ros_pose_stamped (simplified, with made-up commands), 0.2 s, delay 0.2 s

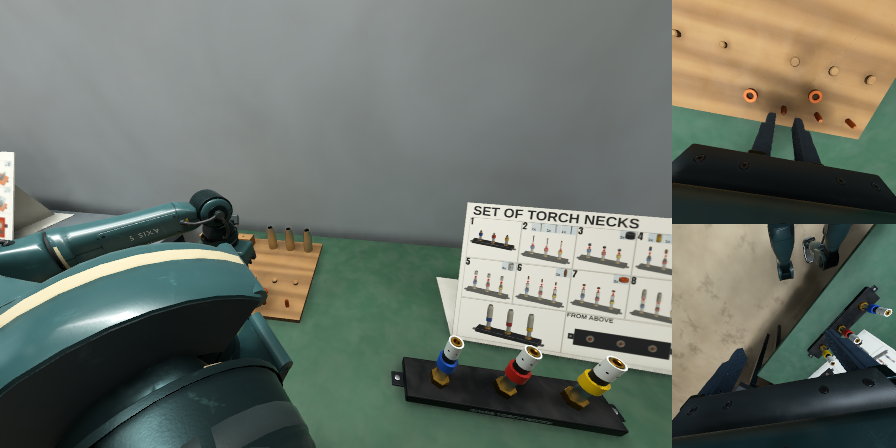R 300 -185 341, 0 0 -100, 0 100 0, 110. L 158 525 71, 1 -1 -100, 66 -75 1, 24. Base. Head 50 32. Camera 87 69 489, 55 65 -53, 77 -64 0
right_pose: {position: {x: 0.3000, y: -0.1850, z: 0.3408}, orientation: {x: 0.000, y: 1.000, z: 0.000, w: 0.000}}
right_gripper: {position: 0.1100}
left_pose: {position: {x: 0.1576, y: 0.5248, z: 0.0707}, orientation: {x: 0.935, y: 0.354, z: 0.001, w: 0.003}}
left_gripper: {position: 0.0241}
base: {forward: 0.0000, left: 0.0000, turn_left: 0.000}
head: {pan: 0.871, tilt: 0.558}

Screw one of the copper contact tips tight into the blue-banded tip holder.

left_pose: {position: {x: 0.1570, y: 0.5240, z: 0.0450}, orientation: {x: 0.935, y: 0.354, z: 0.002, w: 0.004}}
base: {forward: 0.0001, left: -0.0001, turn_left: 0.000}
